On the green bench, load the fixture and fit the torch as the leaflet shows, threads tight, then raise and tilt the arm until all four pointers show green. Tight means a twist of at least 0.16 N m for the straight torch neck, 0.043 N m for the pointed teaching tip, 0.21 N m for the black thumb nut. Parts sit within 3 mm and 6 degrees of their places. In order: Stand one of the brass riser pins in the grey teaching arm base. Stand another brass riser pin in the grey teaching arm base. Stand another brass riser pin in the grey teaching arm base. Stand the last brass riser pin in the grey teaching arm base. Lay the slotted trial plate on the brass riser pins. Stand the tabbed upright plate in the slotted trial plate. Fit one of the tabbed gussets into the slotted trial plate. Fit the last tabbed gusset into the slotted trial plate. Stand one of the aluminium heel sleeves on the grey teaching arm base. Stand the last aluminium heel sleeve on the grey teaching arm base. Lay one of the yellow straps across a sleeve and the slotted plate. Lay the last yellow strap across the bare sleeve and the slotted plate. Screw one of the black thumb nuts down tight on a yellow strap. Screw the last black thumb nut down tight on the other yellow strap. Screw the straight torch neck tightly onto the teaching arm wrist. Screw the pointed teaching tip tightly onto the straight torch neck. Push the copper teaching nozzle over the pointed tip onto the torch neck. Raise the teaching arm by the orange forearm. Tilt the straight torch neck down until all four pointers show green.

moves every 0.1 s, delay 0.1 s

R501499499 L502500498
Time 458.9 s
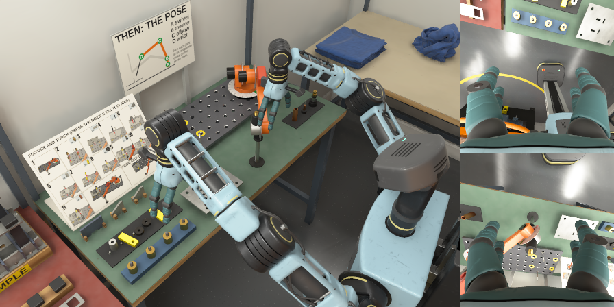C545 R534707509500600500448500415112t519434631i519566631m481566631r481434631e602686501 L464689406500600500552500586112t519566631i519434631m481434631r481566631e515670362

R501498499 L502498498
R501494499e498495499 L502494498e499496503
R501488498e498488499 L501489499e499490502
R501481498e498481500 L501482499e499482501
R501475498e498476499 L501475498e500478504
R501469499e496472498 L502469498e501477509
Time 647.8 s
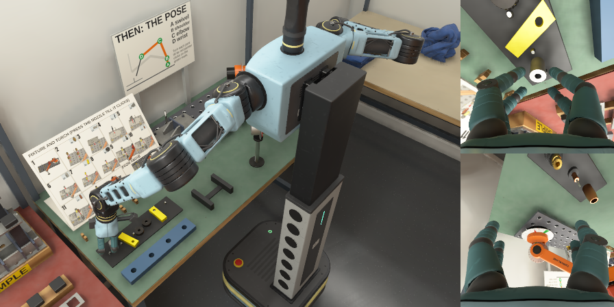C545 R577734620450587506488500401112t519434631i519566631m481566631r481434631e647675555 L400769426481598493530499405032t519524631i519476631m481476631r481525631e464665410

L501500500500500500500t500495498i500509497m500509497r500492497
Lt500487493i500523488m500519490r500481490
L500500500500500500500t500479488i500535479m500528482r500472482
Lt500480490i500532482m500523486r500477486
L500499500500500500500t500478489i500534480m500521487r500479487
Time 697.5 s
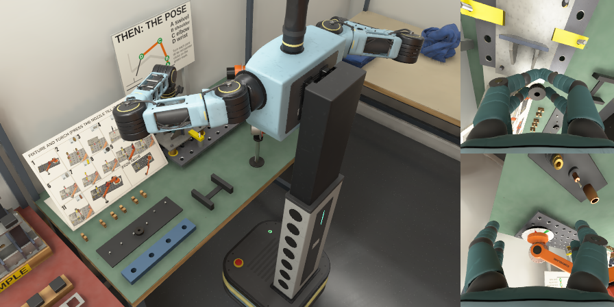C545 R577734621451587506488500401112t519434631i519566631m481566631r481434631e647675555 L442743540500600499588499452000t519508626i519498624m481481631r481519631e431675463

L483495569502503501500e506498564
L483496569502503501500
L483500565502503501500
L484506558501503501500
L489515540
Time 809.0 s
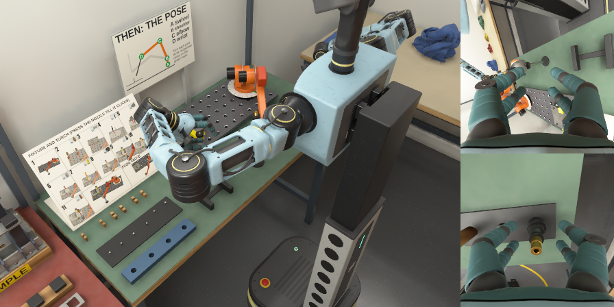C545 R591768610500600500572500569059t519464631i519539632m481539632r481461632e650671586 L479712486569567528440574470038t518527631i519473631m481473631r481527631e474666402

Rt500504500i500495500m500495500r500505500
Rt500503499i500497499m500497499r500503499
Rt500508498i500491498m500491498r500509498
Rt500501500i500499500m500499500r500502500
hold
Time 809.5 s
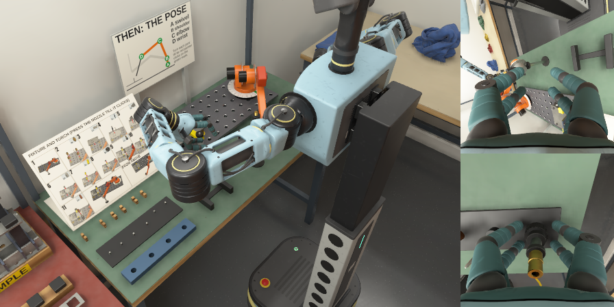C545 R591774610500600500570500572040t519472631i519529631m481529631r481471631e648673587 L479712486569567528440574470038t518527631i519473631m481473631r481527631e474666402

hold
Rt500498500r500498500
hold
Rt500512500i500487500m500487500r500512500
R501499500t500512500r500512500
R501499501t500512500i500487500m500487500r500512500
Rt500504499i500493498m500493498r500506498
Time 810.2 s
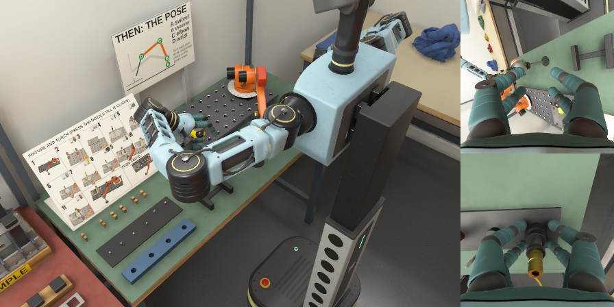C545 R591774610500600500570500572026t519479631i519522632m481522632r481478631e648673587 L479712486569567528440574470038t518527631i519473631m481473631r481527631e474666402

Rt500511496i500483493m500483493r500517493
R501500500t500513494i500481491m500481491r500520491
Rt500511495i500484493m500485493r500517493
Rt500511496i500485493m500486494r500516493
R501491500t500511496i500483492m500484493r500518492
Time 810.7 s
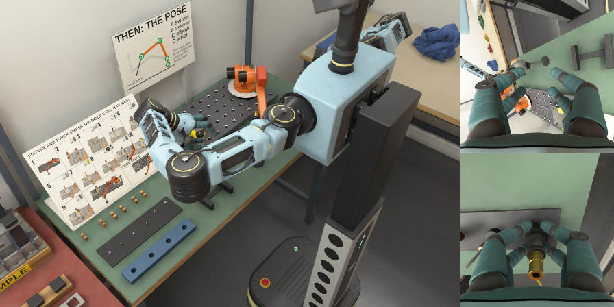C545 R591774611500600500570500572010t519486629i519512629m481511629r481486630e648673587 L478712486569567528440574470038t518527631i519473631m481473631r481527631e474666402

R501477500t499514494i500479489m500481490r500522489
R497460495501496500500t499515493i500477487m500478488r500524487
R491448487500490500500
R483442477500481500500t499514494i500478489m500479489r500522489
R477442469500474500500t499513494m500480489
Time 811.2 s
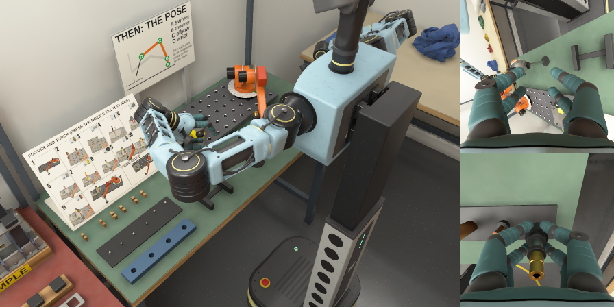C545 R590763609500600501567500574008t519487629i519512629m481511629r481487629e651669585 L479712486569567528440574470038t518527631i519473631m481473631r481527631e474666402

R473444464500469500500
R471446462499468500500
R471446462499467499500
R471446462499467499500
R471446461499466499500t499512495i500479489m500481490r500520490
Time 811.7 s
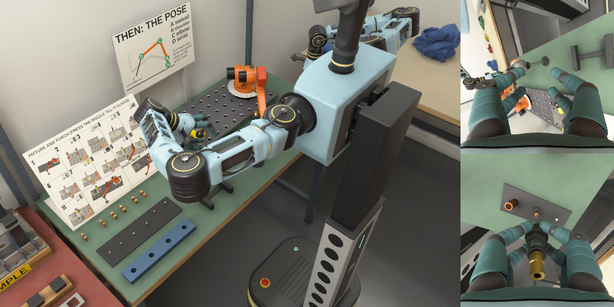C545 R578739596499600501531499595008t519487629i519511629m481511629r481488629e653667584 L478712486569567528440574470038t518527631i519473631m481473631r481527631e474666402

R470447460499466500500e472500519
R469449459499465500500e465497522 Le499497501
R468451458499464500500e456495524
R467454455500462499500e447494525 Le500502500
R465457453500460499500e439493523
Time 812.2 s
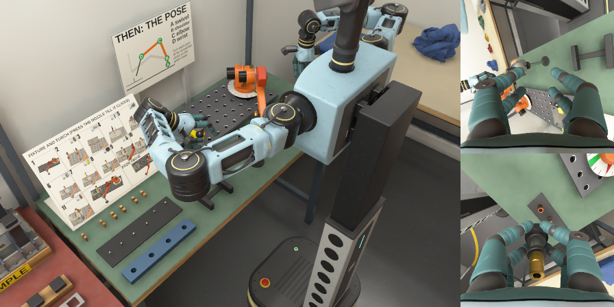C545 R565717579499600501481499598008t519487629i519511629m481510629r481488629e641666591 L479712486569567528440574469038t518527631i519473631m481473631r481527631e474665402

R463461451500458499500e431490520
R461467449499456500500e427489514
R461473448499455500500i501480489e423488506
R461480447499455500500
R461486447499455500500
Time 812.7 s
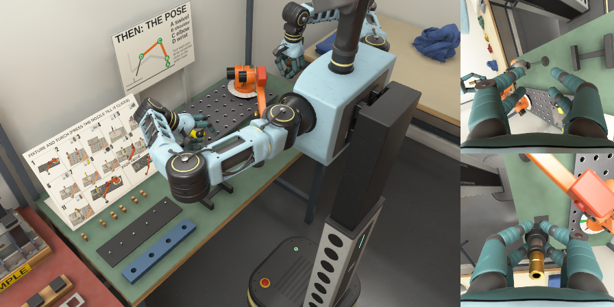C545 R549701559500600501428499570008t519487629i519511629m481510629r481488629e612662599 L478712486569567528440574470038t518527631i519473631m481473631r481527631e474666402

R461492447499455500500r501520490e429489486
R461496447499455500500e434484480
R461498448499455500500e437485474
R461499449499455501500
R463501451499457501500
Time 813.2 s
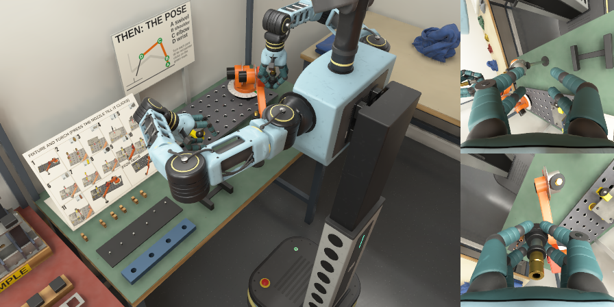C545 R532698538501600501401501512008t519487629i519511629m481510629r481488629e582657593 L478712486569567528440574470038t518527631i519473631m481473631r481527631e474666402

R470506459499464501500
R481514472499476501500
R491516485500487502500
R498512494
hold
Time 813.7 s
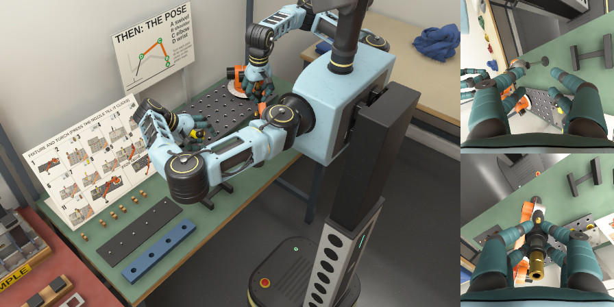C545 R520701522501600500406501466008t519487629i519511629m481510629r481488629e565658583 L478712486569567528440574470038t518527631i519473631m481473631r481527631e474666402

hold
hold
hold
hold
hold
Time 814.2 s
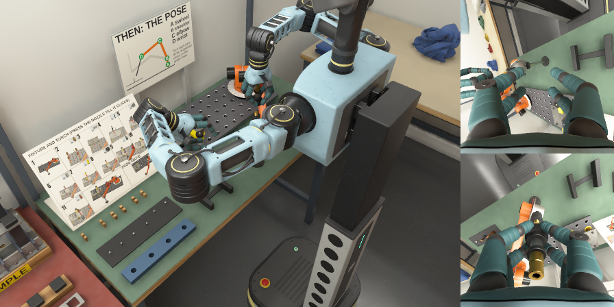C545 R520703522500600501406500465008t519487629i519511629m481510629r481488629e565658582 L478712486569567528440574470038t518527631i519473631m481473631r481527631e474666402

hold
Ri501480489m501482490r501520490
hold
R503500501i501480489m501482490r501520490
Ri501480489m501482490r501520490
Ri501480489m501482490r501520490
Ri501480489m501482490r501520490
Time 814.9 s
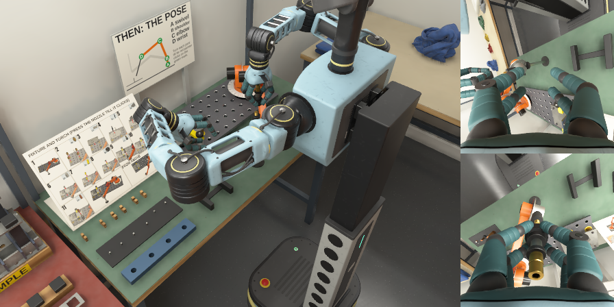C545 R520703522500600501407500465008t519487629i519511629m481510629r481488629e565659583 L478712486569567528440574470038t518527631i519473631m481473631r481527631e474666402

Ri501480489m501482490r501520490
Ri501479489m501482490r501520490
Ri501479489m501482490r501520490
R501504500i501479489m501482490r501520490
R500512501499500499500i501479489m502482490r502520490
R500520501i502479489m502482491r502520490
R500523502i502479489m502482491r502520490
R501519501i502479489m502482491r502520490
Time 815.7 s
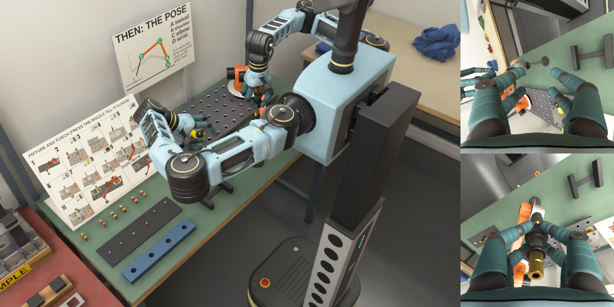C545 R519706522500600500406500465008t519487629i519511629m481510629r481488629e565660583 L478712486569567528440574470038t518527631i519473631m481473631r481527631e474666402

R502511500i502479489m502482490r502520490
Ri502480489m502482490r502520490
Rt498511496i502480489m502482491r502520490
Ri502479489m502482491r502520490
Ri502479489m502482491r502520490
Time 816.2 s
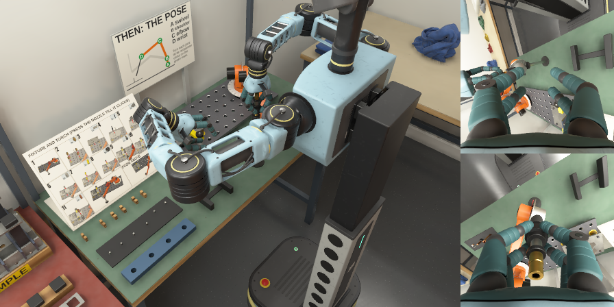C545 R519712522501600500406500465008t519487629i519511629m481510629r481488629e566663583 L478712486569567528440574470038t518527631i519473631m481473631r481527631e474666402

Ri502480489m502482491r502520490
Ri502481490m502483492r502519491
R501500500500500501500t499511496i502481490m502484492r502518491
Rt499510496i502481491m502484492r502518492
R502501500i502482491m502484492r502518492
R502502500i502482491m502485492r502517492
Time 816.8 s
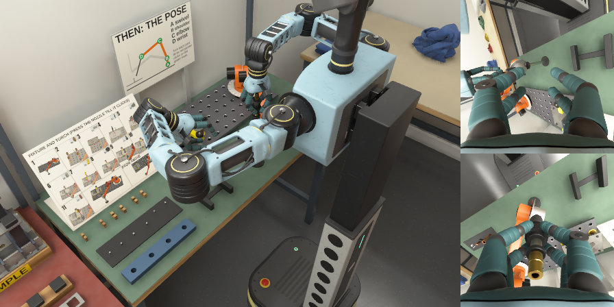C545 R519712523500600500406500465008t519487629i519511629m481510629r481487629e566663583 L478712486569567528440574470038t518527631i519473631m481473631r481527631e474666402

R502504500t498509496i502483491m502485492r502517492
R502506500i502483491m502485493r502517492
R502507500i502483491m502486493r502516492
R502507500i502483491m502486493r502516492
R502506501t499510496i502482491m502485492r502517492
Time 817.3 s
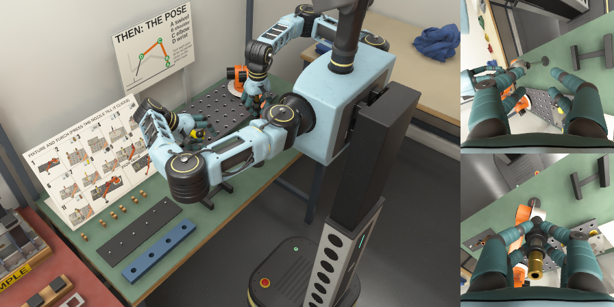C545 R519714522500600500406500465008t519487629i519511629m481510629r481487629e566664583 L478712486569567528440574470038t518527631i519473631m481473631r481527631e474666402

Ri502482490m502484492r502518491
R501499500t499511496i502481490m502483491r502518491
Ri502481490m502483492r502518492
Ri502481490m502483492r502518491
Ri502481490m502483492r502518491
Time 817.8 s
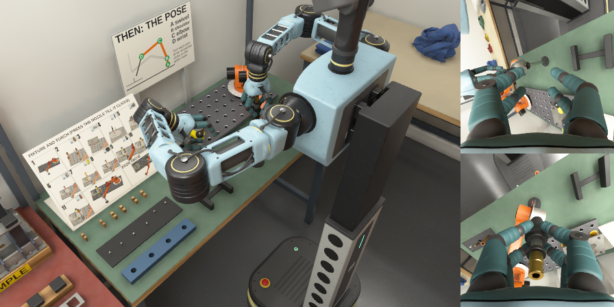C545 R519714522500600500407500465008t519487629i519511629m481510629r481488629e566664583 L478712486569567528440574470038t518527631i519473631m481473631r481527631e474666402

Ri502481490m502483492r502519491
Ri502481490m502483492r502519491
R502500501500509500500t498510496i502482491m502484492r502518492
R502501501500532500500i502482491m502485492r502517492
R502502501500555500500i502483491m502485492r502517492
R502502501500569500500t499509496i502483491m502485492r502517492
R502502501500574500500i502483491m502485492r502517492
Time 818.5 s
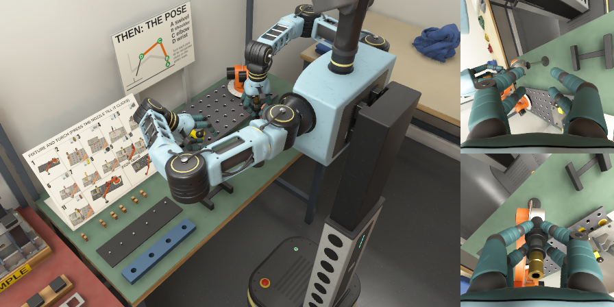C545 R519714523500600500400500493008t519487629i519511629m481510629r481488629e566664583 L478712486569567528440574470038t518527631i519473631m481473631r481527631e474666402

R502502501500575500500t499510496i502482491m502485492r502517492
R502501500500576500500t498511496i502481490m502483492r502518491
R502501500500576500500t498512495i502480489m502483491r502520490
R501501500500576500500i502480489m502482491r502520490
R501501500500575500500t499511495i502480489m502483491r503519490
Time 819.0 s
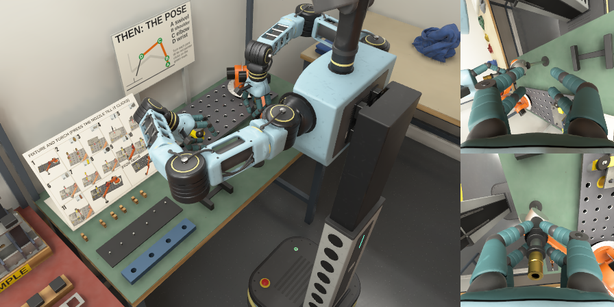C545 R520715523500600500448501586008t519487629i519511629m481510629r481488629e566663584 L478712486569567528440574470038t518527631i519473631m481473631r481527631e474666402

R501501500500575500500i502481489m503483491r503519490
R501501500500576500500i502481489m503483491r503519490
R501501500500576500500i502480489m503482491r503520490
R501501500500576500500t498512495i502479489m503481490r503521490
R501501500500575500500i503479489m503481490r503521490
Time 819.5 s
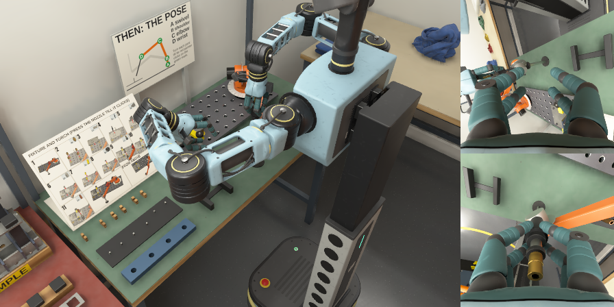C545 R520715523500600499554501584008t519487629i519511629m481510629r481488629e566663584 L478712486569567528440574470038t518527631i519473631m481473631r481527631e474666402

R501501500500575499500i503479488m503481490r503521489
R501501500500575499500i503479488m503481490r503521489e500494500
R501501500500575499500i503479489m503481490r503521490
R501501501500575499500i503479489m503481490r503521490
R501501501500576500500i503479489m503481490r503520490
